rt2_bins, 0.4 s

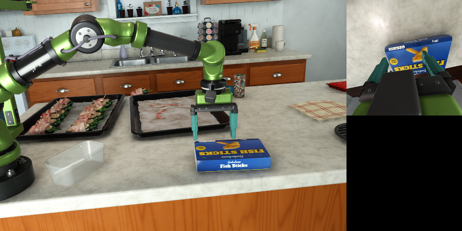R 573 54 1009, 0 0 -100, 99 -11 0, 94. Camera 409 -725 1335, 6 95 -32, 99 -9 -6

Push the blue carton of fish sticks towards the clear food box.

0 147 110 128 128 128 128 0
